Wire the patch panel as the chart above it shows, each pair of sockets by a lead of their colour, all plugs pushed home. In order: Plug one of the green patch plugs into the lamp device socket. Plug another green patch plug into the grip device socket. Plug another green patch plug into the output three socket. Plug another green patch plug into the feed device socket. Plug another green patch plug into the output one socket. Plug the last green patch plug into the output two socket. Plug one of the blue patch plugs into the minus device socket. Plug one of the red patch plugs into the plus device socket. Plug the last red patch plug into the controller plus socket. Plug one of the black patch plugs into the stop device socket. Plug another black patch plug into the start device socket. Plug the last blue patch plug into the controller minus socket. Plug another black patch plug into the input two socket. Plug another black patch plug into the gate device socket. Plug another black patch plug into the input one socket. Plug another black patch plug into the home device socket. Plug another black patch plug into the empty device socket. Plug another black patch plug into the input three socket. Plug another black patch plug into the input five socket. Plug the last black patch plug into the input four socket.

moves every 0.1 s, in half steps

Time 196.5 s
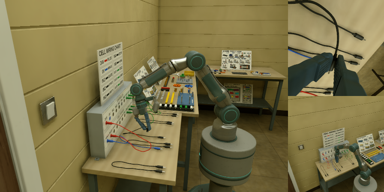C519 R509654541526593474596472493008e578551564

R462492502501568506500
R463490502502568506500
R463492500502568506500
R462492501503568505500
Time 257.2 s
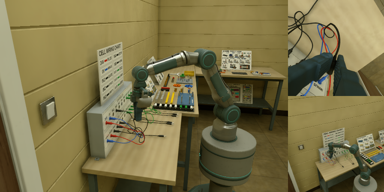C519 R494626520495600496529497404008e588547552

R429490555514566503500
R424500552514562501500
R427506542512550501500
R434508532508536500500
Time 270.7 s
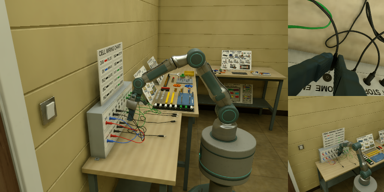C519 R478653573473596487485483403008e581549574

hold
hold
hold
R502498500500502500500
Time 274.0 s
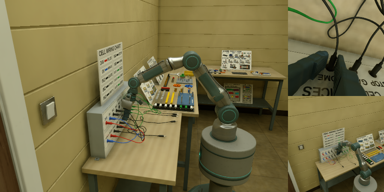C519 R471652574473596487486483403017e576553574

R537438503498480500500
R550412509498460500500
R559402518496444499505
R559402525494436498500
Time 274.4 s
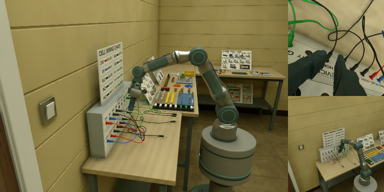C519 R482634576479595477517481403022e585547576

R560414532494432498500
R565428536494430497497
R571446541495428496500
R577464544495428496500
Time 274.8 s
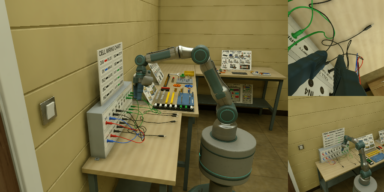C519 R495620584494594467562477425019e590545581

R577482546497430493500
R577496548498430493500
R576510549499430493500
R574522548498430494500
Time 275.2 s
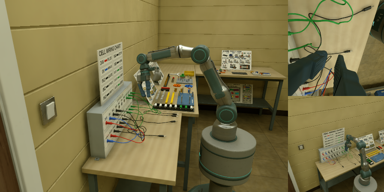C519 R511620594514593467590474465019e591545584

R570532546499430494500
R567536545502430493500
R566538543502428493500
R568540544503428494500
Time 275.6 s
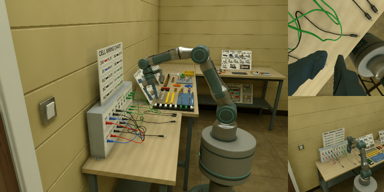C519 R525628603532592479594471515019e591545585

R567544545502430494500
R568546546503430494500
R568550547505428495500
R568554550506428496500
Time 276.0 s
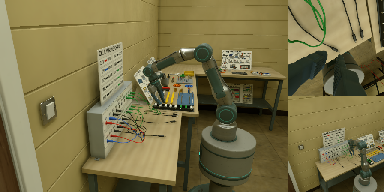C519 R540639613541591500574467559019e595543584

R570560551506430494500
R573564553505432496500
R570566551507438498500
R562566548506448501500
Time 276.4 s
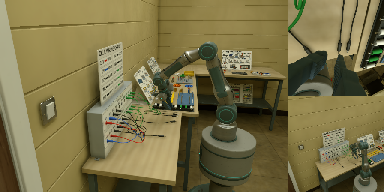C519 R555653624538590522539463585019e601540582

R545562540504462500500
R528556528502478499500
R516540515
R507518506
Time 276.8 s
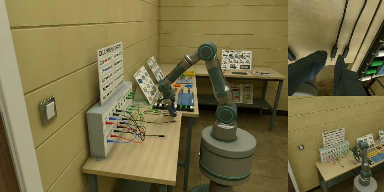C519 R560663630535590527527463589019e601540584

hold
hold
hold
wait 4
R505508507
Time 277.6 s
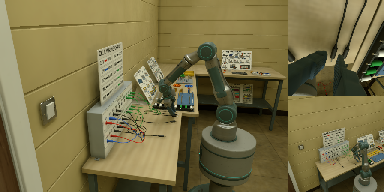C519 R560664630535590527527463589019e601540584

R506518515
R506522515501500502500
R505522511
R504522505
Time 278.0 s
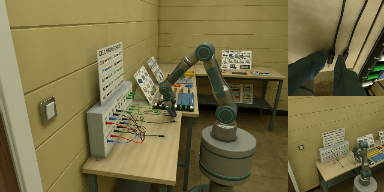C519 R561669633534590527527463589019e598542587

R501522502502500499494
R500516500
R500512500500500500494
R502510499
